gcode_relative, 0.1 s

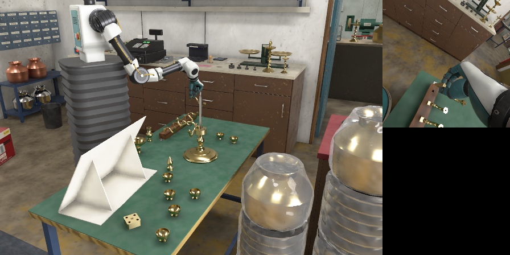R 511 -245 159, -14 10 -99, 86 50 -7, 7, tips 18 34 126, 23 58 123, 5 55 126, -9 38 59, -21 38 54. Base. Camera -568 -1946 740, 50 79 -37, 84 -53 -1

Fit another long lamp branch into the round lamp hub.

G91 G1 X0.0 Y0.0 Z0.0 A0.0 B0.0 C0.0 S0.0
